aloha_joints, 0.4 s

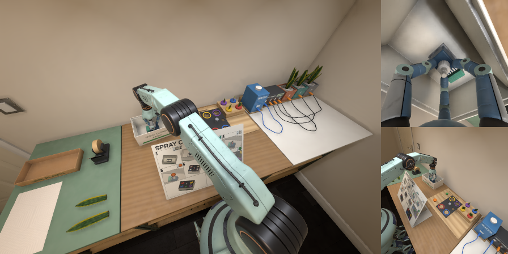R joints -21 66 41 -1 69 -94, 651 248 66, 0 0 -100, -43 90 0, 37, tips 0 -27 147, 23 13 146, -23 13 146. Torso joints 322. Base. Head -18 50. Camera 41 186 709, 61 -20 -77, -31 -95 0
[-0.361, 1.156, 0.710, -0.025, 1.213, -1.648, 0.26, 0.000, -0.027, 0.147, 0.023, 0.013, 0.146, -0.023, 0.013, 0.146, 0.322, 0.000, 0.000, 0.000, -0.316, 0.873]

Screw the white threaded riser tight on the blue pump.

[-0.362, 1.156, 0.709, -0.025, 1.214, -2.143, 0.26, 0.000, -0.027, 0.147, 0.023, 0.013, 0.146, -0.023, 0.013, 0.146, 0.322, 0.000, 0.000, 0.000, -0.313, 0.872]
